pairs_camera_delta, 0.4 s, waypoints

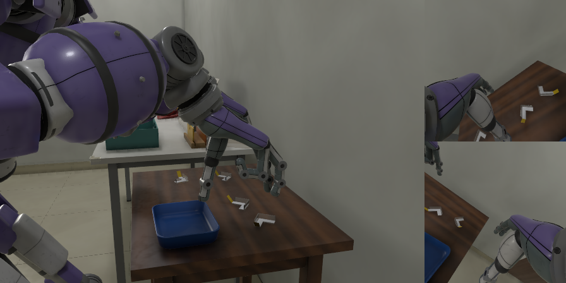R 42 75 508, 2 97 24, 97 -7 23, 95, tips 15 -9 124, 24 99 126, 6 103 125, -10 40 66. L 47 9 794, 1 97 23, -98 6 -20, 66, tips 15 9 124, 15 -102 125, 6 -43 74, -10 -40 67. Base. Camera 331, 0 -97 -23

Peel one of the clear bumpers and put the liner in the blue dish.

R: position x=-7 y=+15 z=+49 rotation rx=+7.2 ry=-8.4 rz=-9.1 grip=-38 thumb thumb_x=+0 thumb_y=+20 thumb_z=+0 index index_x=+0 index_y=-20 index_z=+0 middle middle_x=+0 middle_y=-21 middle_z=+0 ring ring_x=+0 ring_y=-1 ring_z=+1 | L: position x=-4 y=+7 z=-4 rotation rx=+1.8 ry=+5.6 rz=-1.8 grip=-30 thumb thumb_x=+0 thumb_y=-21 thumb_z=+0 index index_x=+0 index_y=+22 index_z=+0 middle middle_x=+0 middle_y=+0 middle_z=+1 ring ring_x=+0 ring_y=+0 ring_z=+0 | base forward=+0 left=+0 turn_left=+0.0
